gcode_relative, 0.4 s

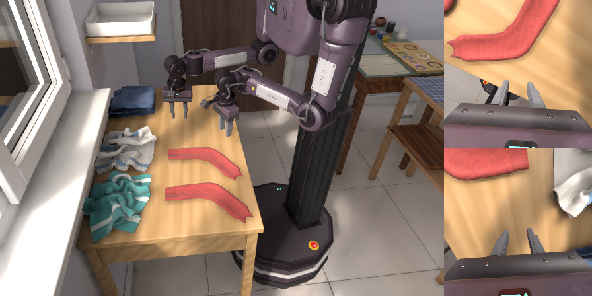R 427 -193 839, 0 0 -100, 96 -29 0, 37. L 283 -44 838, 0 0 -100, 22 -97 0, 37. Base. Camera 601 909 1577, -24 -74 -64, -95 30 0

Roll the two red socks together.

T1 G91 G1 X-0.2 Y0.9 Z0.3
T2 G91 G1 X-0.2 Y0.9 Z0.1 A-0.1 B0.0 C0.0 S37.0
M100 (base) 17.2 84.3 3.1
